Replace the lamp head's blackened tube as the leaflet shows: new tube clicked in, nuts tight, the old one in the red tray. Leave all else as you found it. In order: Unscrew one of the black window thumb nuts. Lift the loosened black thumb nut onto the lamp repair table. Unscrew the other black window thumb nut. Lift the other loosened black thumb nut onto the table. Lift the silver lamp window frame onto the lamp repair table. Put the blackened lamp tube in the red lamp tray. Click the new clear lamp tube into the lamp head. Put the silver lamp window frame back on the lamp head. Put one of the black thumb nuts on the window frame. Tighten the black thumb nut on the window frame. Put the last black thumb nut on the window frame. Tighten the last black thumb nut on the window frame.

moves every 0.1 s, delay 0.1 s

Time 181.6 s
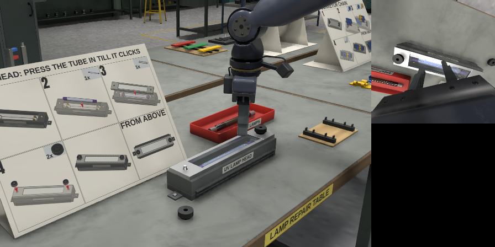C522 R531592466501600500487500401044e594486434

R482500472500482501500
R482501471499482501500
R482502471499482500500
R482501471500481500500
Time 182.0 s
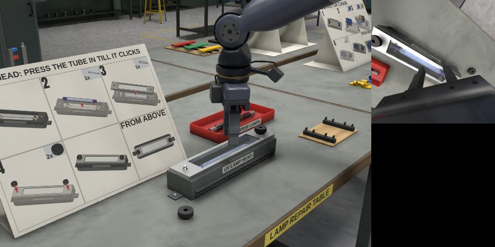C522 R523592454500600500515500401044e590487430

R483501471500481500500
R483501471500481500500
R482501471500482500500
R481500471499482500500
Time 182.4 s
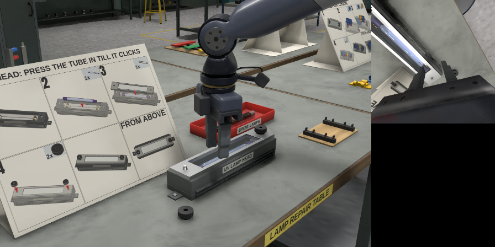C522 R515593442500600501542500409044e585490425

R481500472499482500500
R482499472500482501500
R483501471500481501500
R483504472500481500500
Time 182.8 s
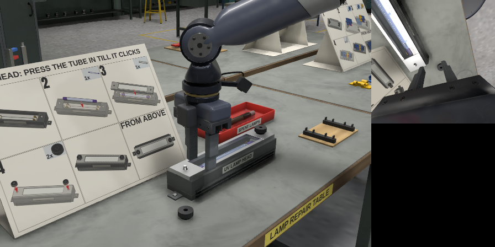C522 R506593429500600501565500424044e580493420

R484508475499482500500
R489516483499482500500
R495523492500481501500
R499526498500481501500
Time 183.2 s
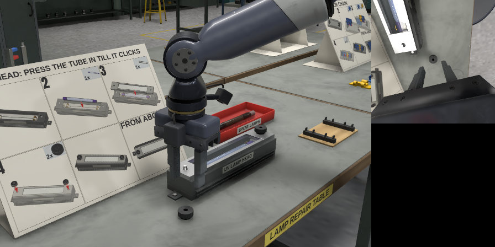C522 R501600422500600500584500445044e573498417

R500523500500482500500
R501521500500482500500
R501518500500481501500
R502515500500481500500
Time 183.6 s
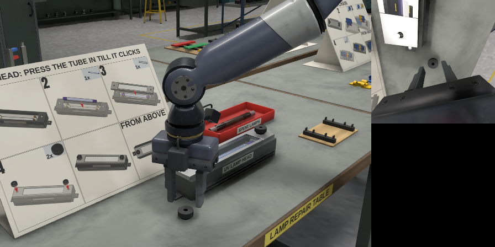C522 R501610421500600500596500471044e570501417

R501512500500483500500
R501509500500489500500
R501506500499495500500
R501503500
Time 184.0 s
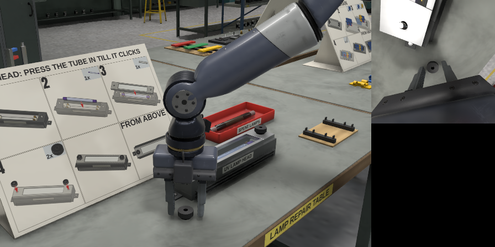C522 R501614421500600500599500488044e568504417

hold
hold
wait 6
R501499501500500500493
hold
